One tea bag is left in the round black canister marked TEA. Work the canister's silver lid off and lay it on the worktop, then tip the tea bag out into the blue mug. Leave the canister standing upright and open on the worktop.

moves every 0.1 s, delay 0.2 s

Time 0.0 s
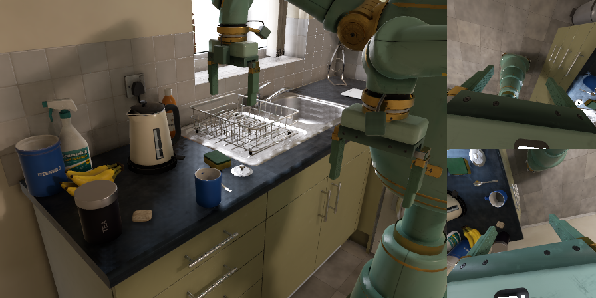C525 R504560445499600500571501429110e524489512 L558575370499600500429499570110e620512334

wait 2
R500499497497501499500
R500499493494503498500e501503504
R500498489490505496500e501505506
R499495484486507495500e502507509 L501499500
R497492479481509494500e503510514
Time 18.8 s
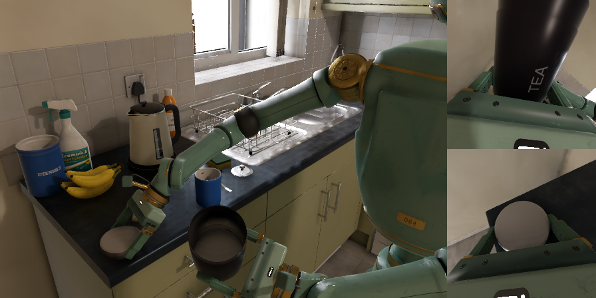C525 R433646421440571463447500585103e517592492 L492612377410478537543454578095e608594357

R501471502501501499505 L501504497487500500500
R503474508502503496495 L501504497487500500500
R504481515503505492488 L501504498487500499500
R505488524505508487500 L500504497486500499500
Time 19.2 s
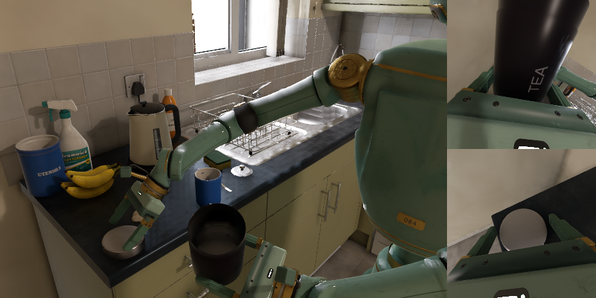C525 R433638421440572464448500585108e515588494 L492614376410484540543468584095e608593356

R507494532507510483490 L501505497486500500500
R509498536508512481500 L501505496487500500500
R509499538508512481490 L500504497488500500500
R509500538508512481500 L500503498490500500500
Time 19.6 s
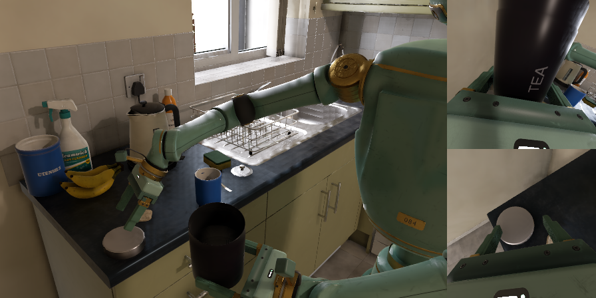C525 R436633432452585476459503591086e513581497 L492616375410493543543487589095e608590353

R509500538507511482496 L501502499492500500500
R508500532506509485500
R507499524505507489500
R504500513503504493500 L500499500
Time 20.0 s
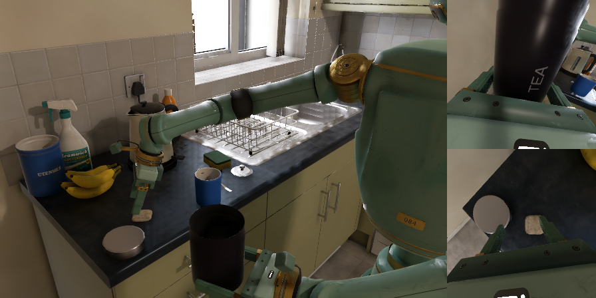C525 R439633446470595490474502596072e512579497 L492618374410499543543498590095e608589352

R502500505
hold
hold
R500507501
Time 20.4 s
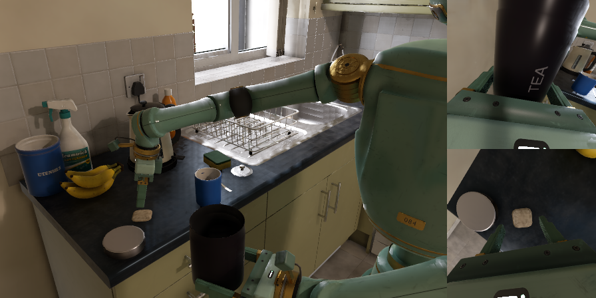C525 R441633452480598495480501598072e512577496 L492618374410499543543499590095e608589351

R500515501
R500522500
R500525500
R500523500500501501500
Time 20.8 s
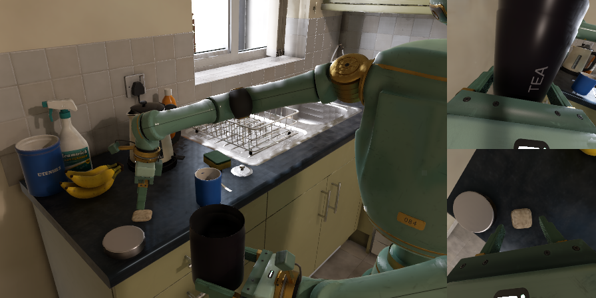C525 R441636452481598495480501598072e512578496 L492618374410499543543499590095e608589352

R500519500
R501514500
R501509500
R501504500
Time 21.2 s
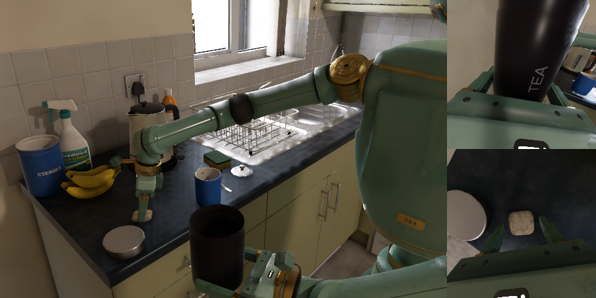C525 R440645452480598496481500598072e512582493 L492618374410499543543499590095e608589352

hold
hold
hold
R500500500500500500460
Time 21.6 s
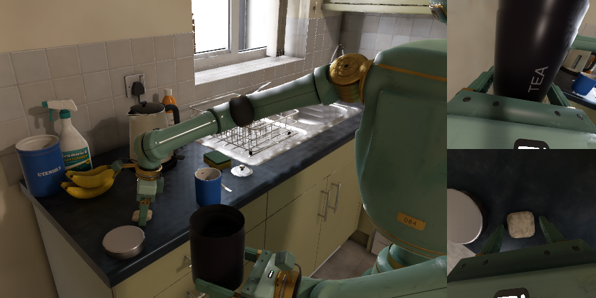C525 R440648452480598496481500598072e513583493 L492618374410499543543499590095e608589352

R500500500500500500460
R500500500500500500460
R501500500500500500490
R501500500500500500497
hold
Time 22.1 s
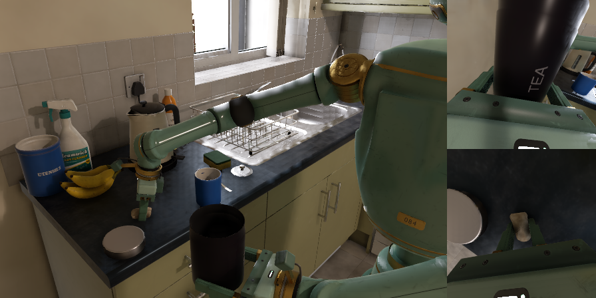C525 R440648452480598496481500598028e513583493 L492618374410499543543499590095e608589352

R500498500
R500494500
R500488500
R501483500
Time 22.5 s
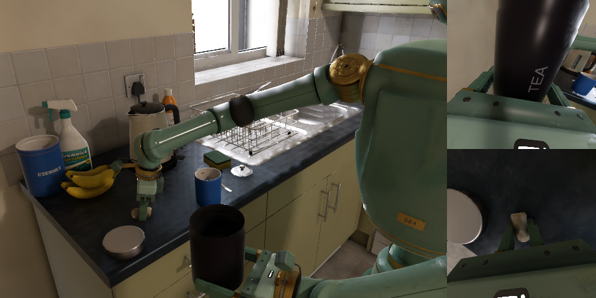C525 R440648452480598496481500598025e513583493 L492618374410499543543499590095e608589352

R501482500
R501484500
R501490500
hold
